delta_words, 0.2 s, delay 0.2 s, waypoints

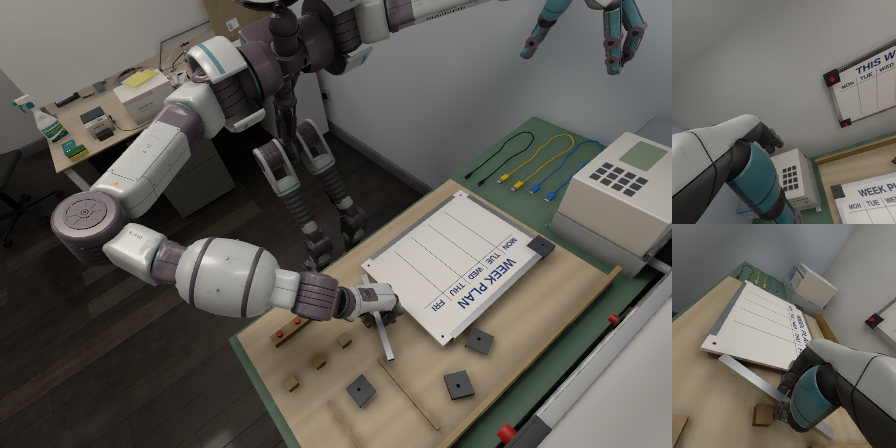R -44 833 393, 0 100 1, 97 0 26, 9, tips 22 42 153, 29 71 154, 6 71 155. L 357 371 641, 0 100 0, -78 0 62, 119, tips 22 14 152, 30 -130 154, 6 -130 154. Base. Camera 891, -13 76 64, 98 18 0

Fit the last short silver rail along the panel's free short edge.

R right 10 down 4 away 9 tipnear 1 ccw 1 close 9t501512496i500492497m500495498 L down 1 tipaway 0 B500500500
